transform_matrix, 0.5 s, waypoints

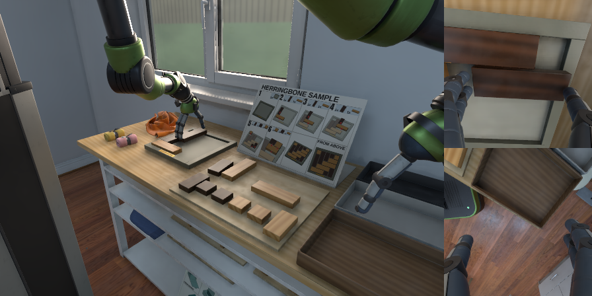R 658 -69 1009, 0 0 -100, 100 0 0, 126, tips 0 -75 146, 12 74 147, -12 74 147. L 174 694 835, 1 2 -100, 62 79 2, 126, tips 0 75 145, 12 -75 145, -12 -73 146. Base. Camera 384 -430 1269, -6 91 -42, 100 6 -1
right matrix: 0.000 1.000 -0.003 0.658 1.000 0.000 -0.002 -0.069 -0.002 -0.003 -1.000 1.009; gripper: 0.126; thumb: 0.000 -0.075 0.146; index: 0.012 0.074 0.147; middle: -0.012 0.074 0.147
left matrix: -0.785 0.619 0.009 0.174 0.619 0.785 0.016 0.694 0.003 0.018 -1.000 0.835; gripper: 0.126; thumb: 0.000 0.075 0.145; index: 0.012 -0.075 0.145; middle: -0.012 -0.073 0.146
base: 0.000 0.000 0.000

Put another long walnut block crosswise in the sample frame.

right matrix: 0.000 1.000 -0.003 0.659 1.000 0.000 -0.001 -0.069 -0.001 -0.003 -1.000 1.008
left matrix: -0.779 0.627 0.009 0.172 0.627 0.779 0.016 0.694 0.003 0.018 -1.000 0.828; gripper: 0.089; thumb: 0.000 0.055 0.149; index: 0.012 -0.060 0.150; middle: -0.012 -0.057 0.150
